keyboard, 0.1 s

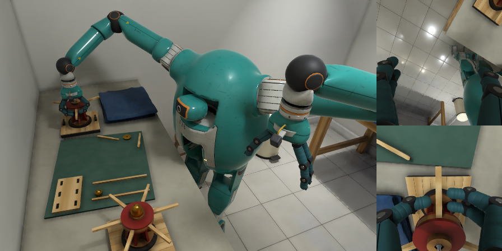R -495 673 1035, 0 100 -2, -93 -1 -37, 22, tips 0 -20 129, 12 19 131, -12 19 131. L 230 426 462, 0 100 0, -75 0 66, 126, tips 0 75 145, 12 -74 147, -12 -74 147. Base. Camera 792, 2 57 82, 100 -4 0

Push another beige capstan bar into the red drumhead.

R> d6 r7 s5 q3
